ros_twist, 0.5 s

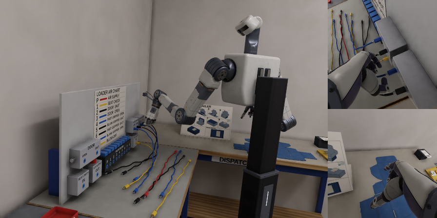R 391 -460 229, 36 4 -93, 10 -99 0, 72, tips 15 -12 123, 15 105 124, 6 43 74, -10 40 66, -22 39 60. L 595 326 172, 47 0 -88, 65 -68 34, 18, tips 17 -24 106, 17 -70 107, 6 -44 74, -10 -40 66, -22 -39 60. Base. Camera -927 1198 574, 82 -55 -16, -54 -84 7

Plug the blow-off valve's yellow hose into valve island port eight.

right_twist: {linear: {x: 0.000, y: 0.000, z: 0.000}, angular: {x: 0.00, y: 0.00, z: 0.00}}
right_gripper: {position: 0.072}
right_thumb: {thumb_x: 0.000, thumb_y: 0.000, thumb_z: 0.000}
right_index: {index_x: 0.000, index_y: 0.000, index_z: 0.000}
right_middle: {middle_x: 0.000, middle_y: 0.000, middle_z: 0.000}
right_ring: {ring_x: 0.000, ring_y: 0.000, ring_z: 0.000}
right_little: {little_x: 0.000, little_y: 0.000, little_z: 0.000}
left_twist: {linear: {x: -0.064, y: -0.068, z: 0.081}, angular: {x: 0.21, y: -0.07, z: -0.76}}
left_gripper: {position: 0.019}
left_thumb: {thumb_x: 0.000, thumb_y: 0.000, thumb_z: 0.000}
left_index: {index_x: 0.000, index_y: 0.000, index_z: 0.000}
left_middle: {middle_x: 0.000, middle_y: 0.000, middle_z: 0.000}
left_ring: {ring_x: 0.000, ring_y: 0.000, ring_z: 0.000}
left_little: {little_x: 0.000, little_y: 0.000, little_z: 0.000}
cmd_vel: {linear: {x: 0.000, y: 0.000}, angular: {z: 0.000}}
